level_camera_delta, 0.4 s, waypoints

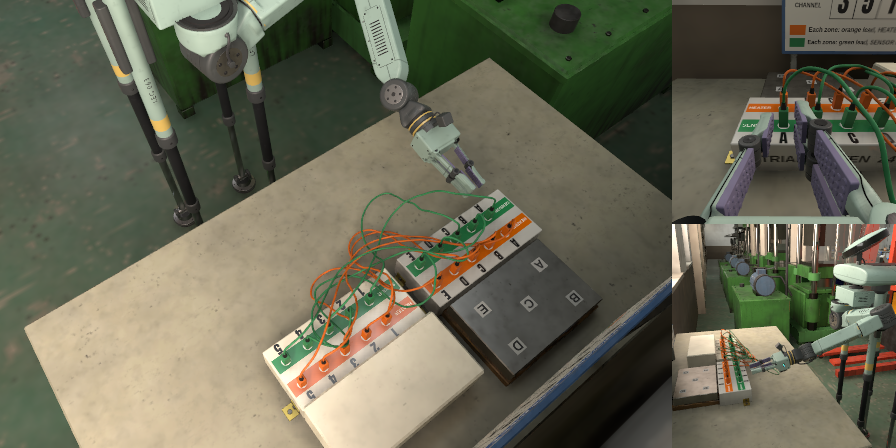R 290 898 643, 58 21 -78, -80 0 -60, 21. Base. Camera 1009, 1 86 52, 100 -1 0

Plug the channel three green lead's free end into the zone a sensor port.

R497494505500500500500 B500500500
